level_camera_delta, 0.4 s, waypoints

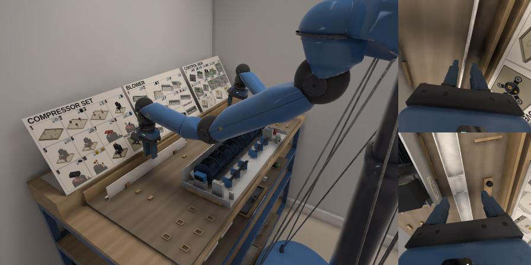R 202 536 1336, -10 99 14, -84 -15 53, 75. L -223 579 918, 0 100 0, -82 0 57, 30. Base. Camera 666, -1 46 89, 100 2 0

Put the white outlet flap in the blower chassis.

R500500500500500500500 L500526498500499500488 B500500500
